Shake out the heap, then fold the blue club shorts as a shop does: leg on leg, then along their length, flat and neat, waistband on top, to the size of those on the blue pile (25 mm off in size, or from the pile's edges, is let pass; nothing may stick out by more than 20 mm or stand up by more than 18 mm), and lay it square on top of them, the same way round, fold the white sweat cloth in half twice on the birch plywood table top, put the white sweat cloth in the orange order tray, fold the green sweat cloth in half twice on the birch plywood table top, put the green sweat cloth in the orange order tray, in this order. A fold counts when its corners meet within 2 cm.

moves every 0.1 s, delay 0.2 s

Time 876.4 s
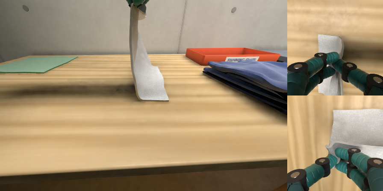C532 R494483366500599514506514401000t500495645i512508645m488507647e542442302 L494484308506600500400506501000t500506644i512498646m488494645e418444303 E500532

R503472494 L503471495e503480496
R503472495501500500500 L503471495499500499500e503474494
R502475495 L503475495
R502478496 L503478495
R501485497 L502484496
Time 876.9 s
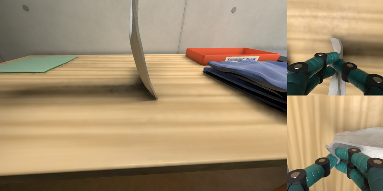C532 R495467363499598518506518402000t500495645i512508645m488507647e544434301 L495468306507600499400507501000t500506644i512498646m488494645e420432300 E500532

R501490498 L502489498
R500495499 L501495499
hold
hold
hold
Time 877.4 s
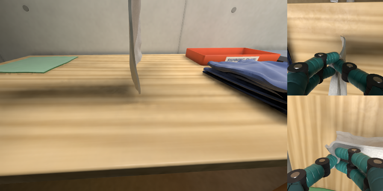C532 R496462362499598517506517402000t500495645i512508645m488507647e543431300 L496463305507600499400507501000t500506644i512498646m488494645e422429300 E500532

hold
hold
hold
B494500500
B480500499
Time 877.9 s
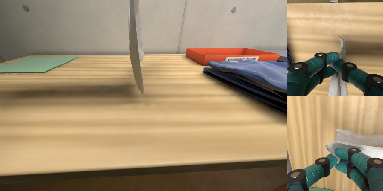C532 R496463362499598517506517402000t500495645i512508645m488507647e543431300 L496463305507600499400507501000t500506644i512498646m488494645e421429300 E500532

L500499497501500500500 B464500498
B454500498
B453500499
B460501499
B475501499
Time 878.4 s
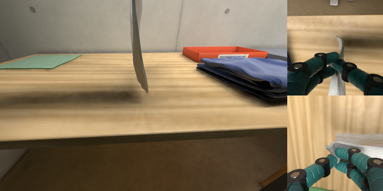C532 R498464355499598518507518402000t500495645i512508645m488507647e546433294 L499464298507600500400507500000t500506644i512498646m488494645e425431293 E500532

hold
hold
hold
L500500501
hold
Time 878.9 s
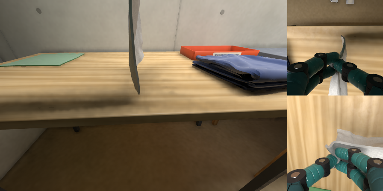C532 R498465360499599517508517402000t500495645i512508645m488507647e547434298 L500465303507600500400507499000t500506644i512498646m488494645e425431296 E500532

hold
hold
hold
hold
hold
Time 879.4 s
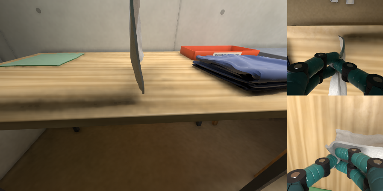C532 R498465359499598517508517402000t500495645i512508645m488507647e547433298 L500465302507600500400507499000t500506644i512498646m488494645e425431295 E500532

hold
hold
hold
hold
hold
